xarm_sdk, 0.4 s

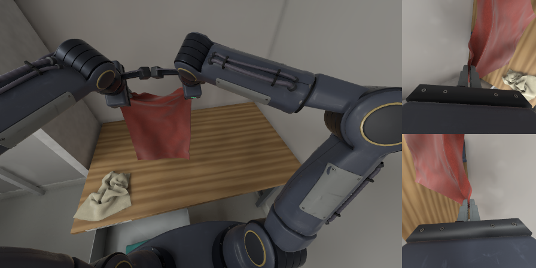R 523 -71 1318, 71 0 -70, 70 0 71, 3. L 522 129 1319, 71 0 -71, -71 -1 -71, 4. Base. Head -12 48. Camera 49 -16 1602, 65 -14 -74, -21 -98 0
right.set_servo_cartesian([523.1, -70.7, 1317.8, 134.8, 0.0, 90.2])
right.set_gripper_position(27)
left.set_servo_cartesian([522.3, 129.2, 1318.9, -135.0, -0.1, -89.6])
left.set_gripper_position(34)
base.move(0.0, 0.0, 0.0)
head.move(-12.0, 48.0)

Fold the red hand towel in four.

right.set_servo_cartesian([523.3, -70.6, 1317.7, 134.8, 0.0, 90.2])
right.set_gripper_position(47)
left.set_servo_cartesian([522.6, 129.2, 1318.9, -134.8, -0.1, -89.7])
left.set_gripper_position(21)
head.move(-12.1, 48.1)
